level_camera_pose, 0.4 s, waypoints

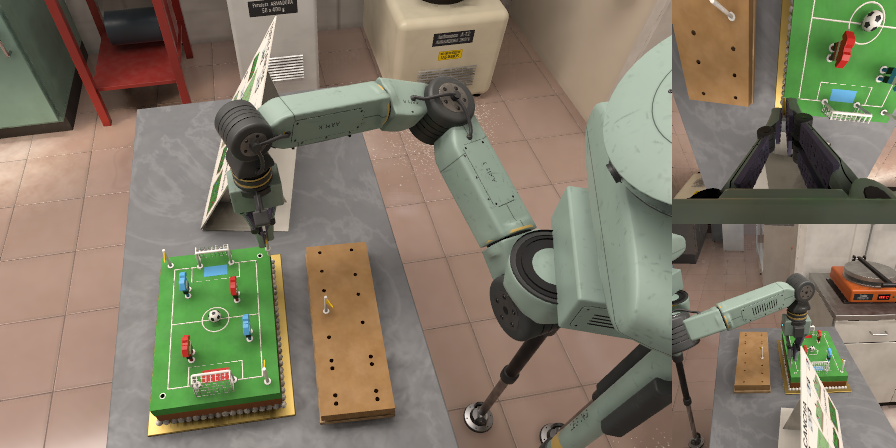R -135 759 573, 1 100 -1, -97 1 -23, 4. Base. Camera 907, 0 79 62, 100 0 0
R466690393501600499403501477004 B500500500

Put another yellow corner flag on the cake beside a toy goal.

R461690396500600500401500486000
